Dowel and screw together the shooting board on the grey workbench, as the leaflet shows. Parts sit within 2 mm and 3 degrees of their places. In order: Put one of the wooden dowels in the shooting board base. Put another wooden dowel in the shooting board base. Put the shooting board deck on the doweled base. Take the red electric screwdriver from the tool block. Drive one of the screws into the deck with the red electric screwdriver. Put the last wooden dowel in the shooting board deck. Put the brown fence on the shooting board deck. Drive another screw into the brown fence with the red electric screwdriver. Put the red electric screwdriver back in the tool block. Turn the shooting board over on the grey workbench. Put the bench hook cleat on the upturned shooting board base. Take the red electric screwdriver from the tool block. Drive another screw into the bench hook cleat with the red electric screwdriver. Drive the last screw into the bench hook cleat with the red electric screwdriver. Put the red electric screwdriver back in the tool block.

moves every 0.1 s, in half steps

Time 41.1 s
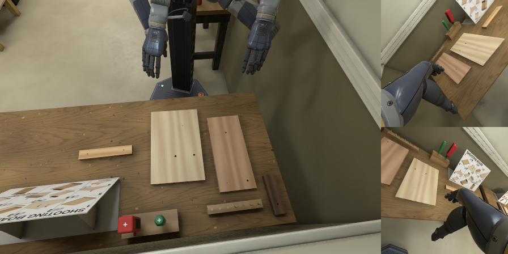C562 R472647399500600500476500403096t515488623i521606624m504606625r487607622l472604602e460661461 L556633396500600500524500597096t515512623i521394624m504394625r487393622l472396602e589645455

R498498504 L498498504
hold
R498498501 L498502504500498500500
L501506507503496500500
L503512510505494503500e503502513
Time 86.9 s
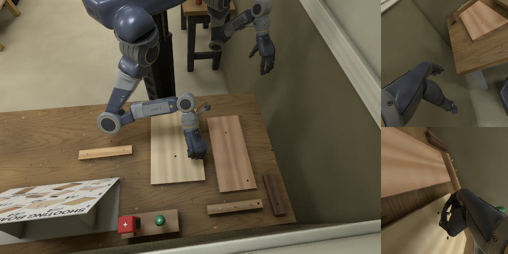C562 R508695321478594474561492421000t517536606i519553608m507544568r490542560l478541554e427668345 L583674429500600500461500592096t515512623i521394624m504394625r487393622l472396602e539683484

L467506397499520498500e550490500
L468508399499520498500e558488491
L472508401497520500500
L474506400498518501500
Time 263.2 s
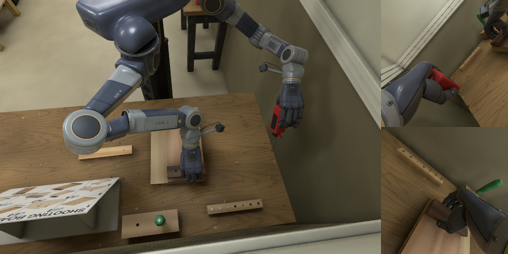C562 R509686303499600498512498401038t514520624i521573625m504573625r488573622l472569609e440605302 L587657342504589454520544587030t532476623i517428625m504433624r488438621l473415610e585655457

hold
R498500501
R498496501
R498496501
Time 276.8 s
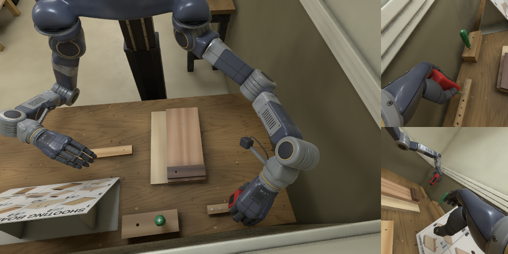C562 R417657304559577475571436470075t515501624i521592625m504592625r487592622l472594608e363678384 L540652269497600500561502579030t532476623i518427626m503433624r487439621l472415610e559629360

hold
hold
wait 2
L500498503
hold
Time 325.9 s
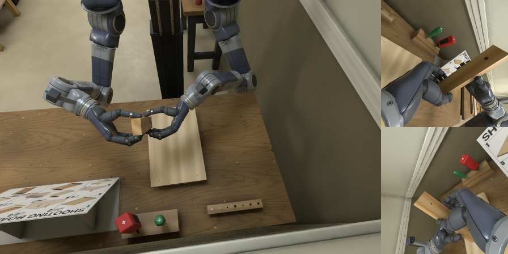C562 R466621315599500513512548413033t516522624i522571625m504570625r488570622l473566609e405672378 L470638326401500487488449585038t515481625i521428626m504429626r488429622l472429609e564670400

Lt499500500i500506500l500505500
Lt501484497i500509498m500506498r500502500l500502500
Lt503466489i499518494m500511496r500504499
Lt505453479i499526490m500515495r500507498
Lt505455480
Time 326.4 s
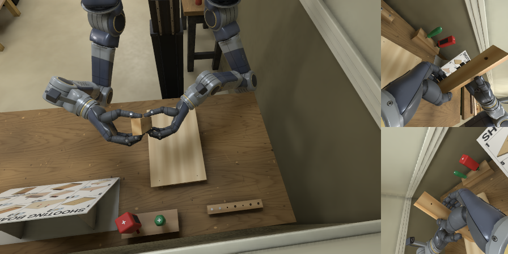C562 R466621315599500513512548413033t516522624i522571625m504570625r488570622l473566609e405671378 L469638326401500487488450586033t515478624i521429625m504429625r487429621l472433609e564670400

Li499527491m500515496l501501500
hold
Lm501515495
Rt499524493i499486497m501493498r500496499
Rt500499500i500499500m500499500r500499500
Rt500498500i500501500m500501500r500502500l500502500
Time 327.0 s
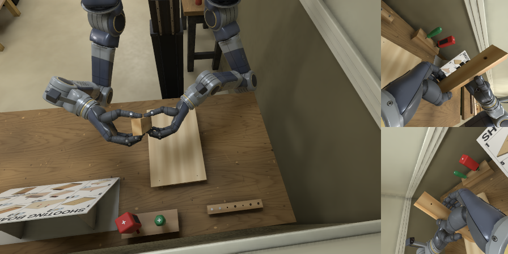C562 R466621315599500513512548413036t516520624i521571625m504571626r488570622l473566609e405672378 L469638327401500487488450586033t515478624i519429625m504429625r487429621l473434609e564670400

Rt500498500i500503500m500503500r500503500l500503500
Rt500498500i500504500m500504500r500504500l500505500
Rt500492500i500508500m500508500r500507500l500512500 L501500502
Rt500488499i500515499m500515499r500512500l500515500
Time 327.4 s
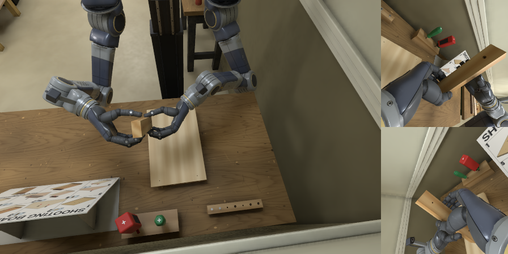C562 R466621315599500513512548413048t516515624i521579625m504578626r488576622l472575609e405672378 L470638326401500487488449586033t516477624i519429626m504429625r487430621l473434609e564670400

Rt499491499i500516499m500511499
Rt499495500i500508500m500505500
Rt499499500i500498500m500499500r500502499l500504500 Li501529490
R493498504i500494501 L504498505
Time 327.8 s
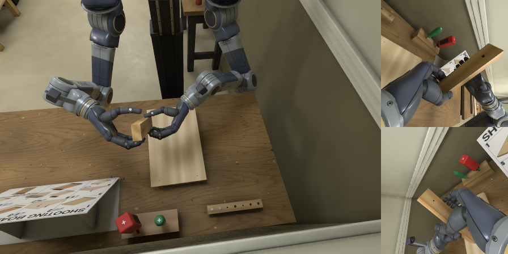C562 R466621315599500513512548413063t515508624i521588625m504585625r488584622l472586609e405672378 L470638326401500487488449585033t517477624i520429626m504429625r487430621l473434609e564670400

R478498502t500501500i500495500 L511498504
R466498500m500499500 L517498504t502456480m500515495
R459500498 L517496504501502502500
R462500498 L517496504
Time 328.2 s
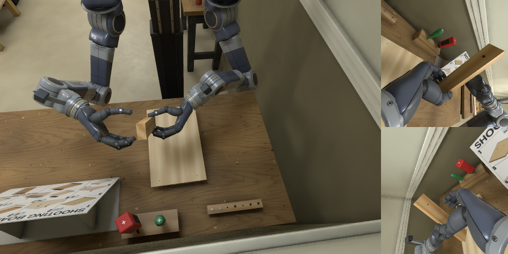C562 R459621314599500513512548413060t515509624i521584625m504584625r488585621l472587609e403671379 L473638327401500487489449585033t517477624i520429626m503429625r487430621l473434609e566670402

R470498499 L517498504500500500500
R482498500 L511498504
L505498503t501456480
R500498503
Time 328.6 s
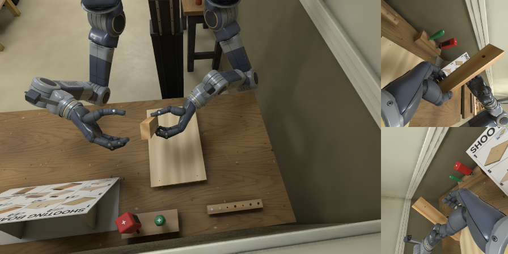C562 R455621314599500513512548413060t515509624i521584625m504584625r488585621l472587609e402671379 L475638327401500487489449585033t516477624i520429626m503429625r487430621l473434609e566670403

hold
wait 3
R503500503
hold
Lt501456480r501505499
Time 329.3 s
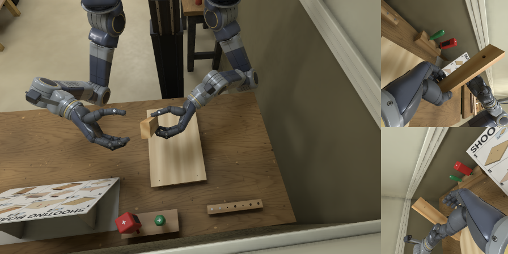C562 R456621314599500513512548413060t515509624i521584625m504584625r488585621l472587609e402671379 L475638327401500487489449585033t516477624i520429626m503429625r487430621l473434609e566670403

R501498504
hold
B501500500
B507500500
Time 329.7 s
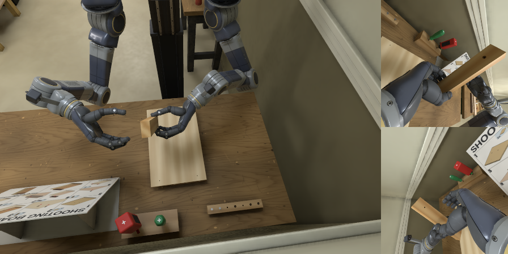C562 R456621314599500513512548413060t515509624i521584625m504584625r488585621l472587609e402671379 L475638327401500487489449585033t515477624i520429626m503429625r488430621l473434609e566670403

B519500500
B532499500
B541499499
B545499499
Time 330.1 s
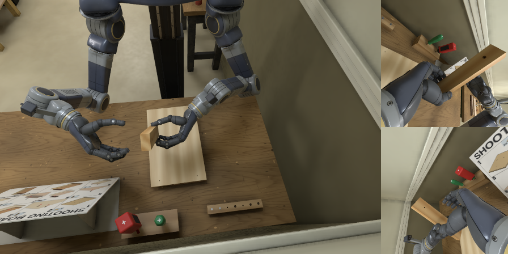C562 R457620302599500513511548413060t515509624i521584625m504584625r488585621l472587609e404671366 L476638315401500487489449585033t515477624i520429626m503429625r488430621l473434609e568670390

B544499500
Lt501457481 B538499500
B528499500
B515499500
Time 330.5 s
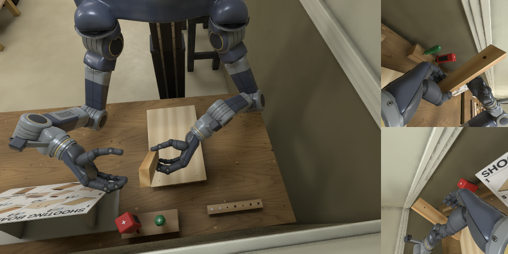C562 R459621284599500513512548413060t515509624i521584625m504584625r488585621l472587609e405671350 L478638297401500487489448585033t515477624i520429626m503429625r488429621l473434609e570670374

hold
hold
hold
hold
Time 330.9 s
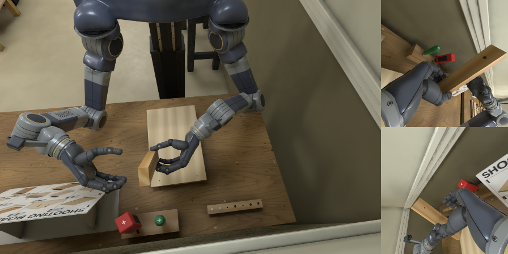C562 R458620285599500513512548413060t515509624i521584625m504584625r488585621l472587609e405671349 L478637298401500487489449585033t515477624i520429626m503429625r488429621l473434609e569670373

hold
hold
hold
hold
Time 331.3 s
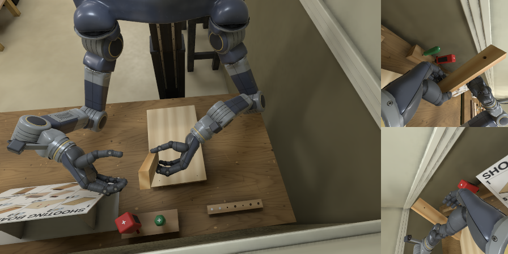C562 R459621284599500513512548413060t515509624i521584625m504584625r488585621l472587609e405671349 L478638296401500487489449585033t515477624i520429626m503429625r488429621l473434609e570670373

hold
hold
R502500499498498504500 L507502505499502496500
R502502496494494508500 L512504508498502488500
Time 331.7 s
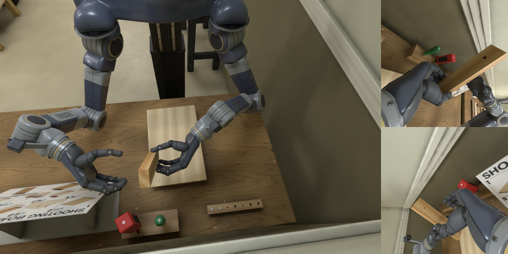C562 R459621284599501514511548413060t515509624i521584625m504584625r488585621l472587609e405670348 L478638297401501488489449585033t515477624i520429626m503429625r488429621l473434609e570670373

R502502493489492515500 L520506512496504483500
R501502489487490519500 L527512517495506478500
R501504486485486523500 L532516520495508473500
R503506485482484525500 L535516520496510470500
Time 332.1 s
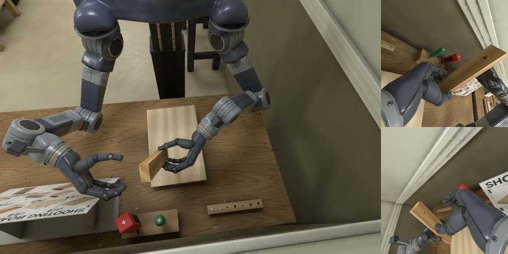C562 R459622281596516521513541410060t515509624i521584625m504584625r488585621l472587609e403665344 L484642300402517491484454587033t515477624i520429626m503429625r488429621l473434609e575667373

R503506485480486527500 L536516522496510467500e537466498
R503508485480486527500 L538518523496508467500e537466501
R503508485480484527500 L538518523494508468500e534470503
R503506485480484527500 L536516522494510468500
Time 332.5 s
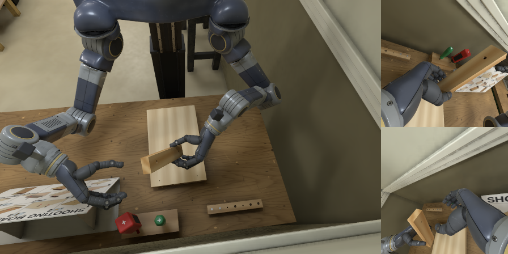C562 R459625277588538528517530406060t515509624i521584625m504584625r488585621l472587609e401658338 L492647305409541497479461590033t514477624i520429626m503429625r488429621l473434609e583660374

R503506485480486527500 L536516522494510468500
R503506485480486527500 L535516523493510467500
R504506486480486527500 L532516523493510467500
R504506486480486527500 L532516523494508468500
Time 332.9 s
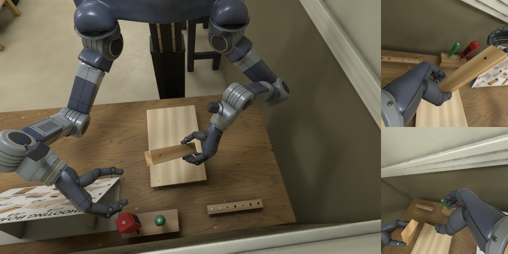C562 R459628274575559530523520405060t515509624i521584625m504584625r488585621l472587609e400651333 L501652310422562501477470593033t514477624i520429626m503429625r488429621l473434609e588654375

R504506486480484527500 L533518522496508467500e524466501
R504506486480486527500 L533520522496510467500e524464501
R505506488480486527500 L533520522494510468500
R505508488482486528500 L532520523494508468500
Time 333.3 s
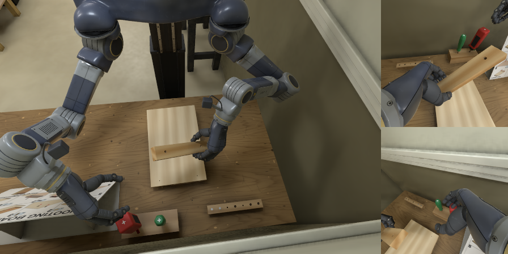C562 R460630270557577528531511406060t515509624i521584625m504584625r488585621l472587609e400645329 L509657315440580503477479595033t514477624i520429626m503429625r488429621l473434609e593647376

R504508486482484525500 L530518524494508468500
R503508487482484525500 L532520526494510468500
R503508487480486527500 L533520524496510467500
R505508488480486527500 L532520523496508467500e514468501
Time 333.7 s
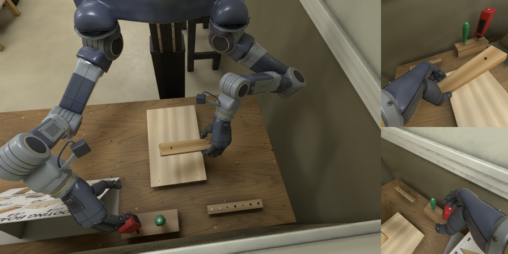C562 R460633266537590521541505409060t515509624i521584625m504584625r488585621l472587609e400640326 L517662320462592504480488597033t514477624i520429626m503429625r488429621l473434609e596642377

R505508488480484527500 L532520523494508468500r500505499e514468501
R505508488480484527500e501478492 L530520524494508468500e513472503
R504508489480486527500 L529518523496508470500
R503508487480486527500 L527516520495508473500
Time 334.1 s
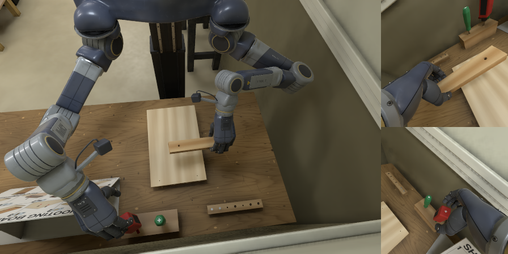C562 R460635262515598510551501414060t515509624i521584625m504584625r488585621l472587609e401635324 L525667324485599502484496599033t514477624i520429626m503429625r487429621l473434609e599635378

R504510489482486525500 L520514517498506478500m502516494
R505512491484486521500 L516508513497504484500
R504516483489492512500 L509506508498504488500
R503520479 L505504506
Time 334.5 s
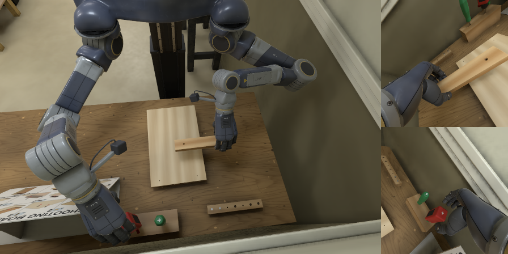C562 R461638259500600500558500419060t515509624i521584625m504584625r488585621l472587609e402634324 L529670327499600500487500599033t514478624i520429626m505429625r487429621l473434609e600633378

R501516486500500500500 L501500504500500497500
hold
hold
hold
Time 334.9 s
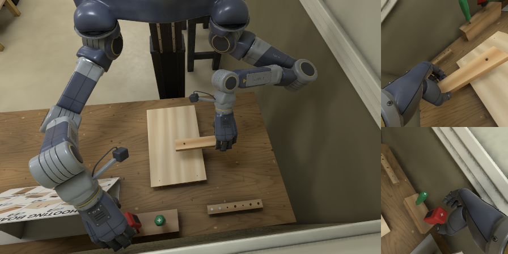C562 R461640256500600500558500419060t515509624i521584625m504584625r488585621l472587609e403634323 L530670327500600500487500599033t514478624i520429626m505429625r487429622l473434609e600632377

hold
hold
R497498503 L496500501
hold
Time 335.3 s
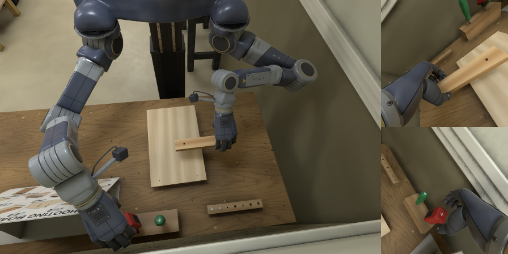C562 R461640257500600500558500419060t515509624i521584625m504584625r488585621l472587609e403634323 L529670327500600500487500599033t514478624i520429626m505429625r487429622l473434609e600632377

hold
hold
R500516500
R500538497
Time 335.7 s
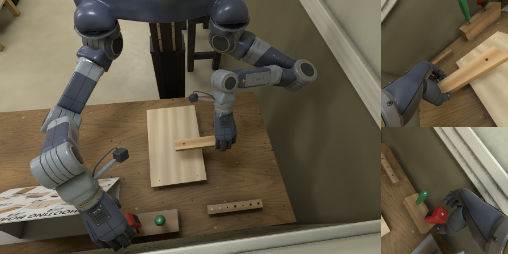C562 R461643256500600500558500419060t515509624i521584625m504584625r488585621l472587609e403635324 L529670327500600500487500599033t514478624i520429626m505429625r487429622l473434609e600633377

R499550498 Lt504456481
R498554501
R498558501e494532515
R498556501e494528515
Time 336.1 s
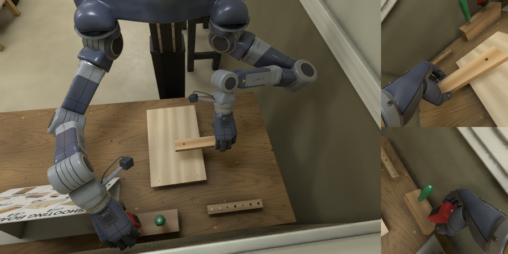C562 R461656256500600500558500419060t515509624i521584625m504584625r488585621l472587609e402643327 L529670327500600500487500599033t514478624i520429626m505429625r487429621l473434609e600633377

R500546503
R500534503
R500518503
hold
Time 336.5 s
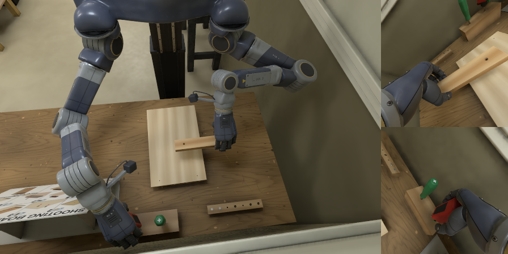C562 R461662256500600500558500419060t515509624i521584625m504584625r488585621l472587609e401647329 L529670327500600500487500599033t514478624i520429626m505429625r487429621l473434609e600633377

hold
R501498502t500505500i500495500m500496500r500496500l500496500
Rt500506500m500495500r500495500
R502498499i500495500m500495500r500495500l500496500
Rt500505500i500495500m500495500r500495500l500496500
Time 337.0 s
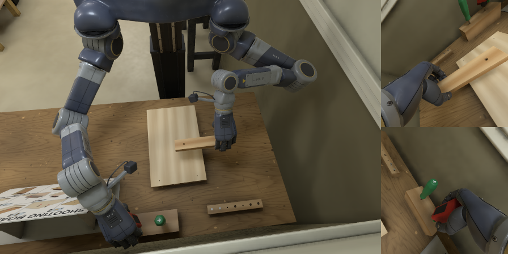C562 R461662255500600500558500419050t515515624i521579625m504579625r488580621l472582609e402647329 L529670327500600500487500599033t514478624i520429626m505429625r487429621l473434609e600633377

R501498502t500504500i500495500m500495500r500495500l500496500
Ri500495500m500495500r500495500l500496500
R500490503t500504500i500495500m500495500r500495500l500496500
R500482503i500496500m500495500r500495500l500496500
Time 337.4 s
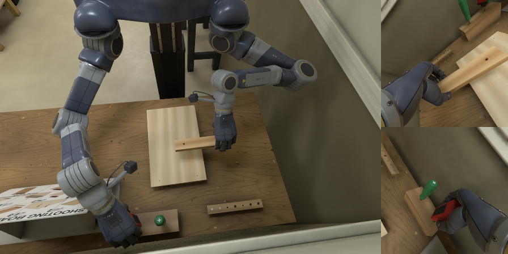C562 R461661255500600500558500419041t515519624i521574625m504574625r488574621l472577609e402646329 L529670327500600500487500599033t514478624i520429626m505429625r487429621l473434609e600633377

R500474503t500503500i500501500m500498500r500495500l500496500 Lt505456481
R500468503t500507499i500496499m500498499r500496500l500494500
R500454503t502526494i499487497m500494498
R500440503t504541485i499478494m500489496r500495499
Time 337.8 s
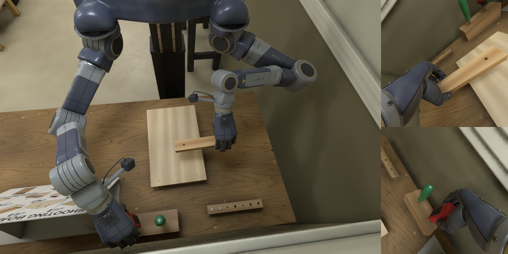C562 R461653255500600500558500419037t515521624i521573625m504573625r487571622l472571609e402643327 L529670327500600500487500599033t515478624i520429626m505429625r487429621l473434609e600633377

R500436503t505544482i499475493m500487496r500494498
R498442504t504544481i499473492m501485496r501493498l500498500
R498454504i499472492
R500466503m501485495
